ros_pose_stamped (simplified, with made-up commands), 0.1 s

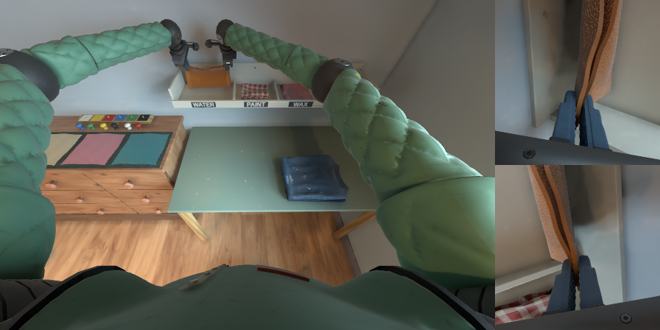R 1113 115 1230, 53 11 -84, 84 10 54, 7. L 1110 329 1229, 53 1 -85, -84 15 -52, 7. Base. Head 0 52. Camera 147 5 1619, 61 0 -80, 0 -100 0
right_pose: {position: {x: 1.1134, y: 0.1150, z: 1.2301}, orientation: {x: 0.632, y: 0.722, z: 0.226, w: 0.170}}
right_gripper: {position: 0.0065}
left_pose: {position: {x: 1.1097, y: 0.3293, z: 1.2287}, orientation: {x: -0.629, y: 0.727, z: -0.174, w: 0.213}}
left_gripper: {position: 0.0066}
base: {forward: 0.0000, left: 0.0000, turn_left: 0.000}
head: {pan: 0.000, tilt: 0.906}

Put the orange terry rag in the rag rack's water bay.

right_pose: {position: {x: 1.0972, y: 0.1141, z: 1.2234}, orientation: {x: 0.631, y: 0.721, z: 0.229, w: 0.172}}
right_gripper: {position: 0.0068}
left_pose: {position: {x: 1.0936, y: 0.3284, z: 1.2227}, orientation: {x: -0.623, y: 0.731, z: -0.172, w: 0.220}}
left_gripper: {position: 0.0068}
